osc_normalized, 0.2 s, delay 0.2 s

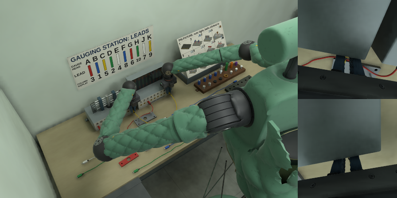R 779 184 49, -1 -1 -100, 27 -96 0, 11. L 695 470 49, -1 0 -100, 27 -96 0, 11. Base. Camera -452 634 1332, 68 -17 -72, -29 -96 -5

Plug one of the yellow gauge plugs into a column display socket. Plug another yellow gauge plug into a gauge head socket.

[0.002, 0.001, -0.002, 0.000, 0.000, 0.000, 0.53, 0.002, 0.001, -0.002, 0.000, 0.000, 0.000, 0.53, 0.002, 0.001, 0.000]
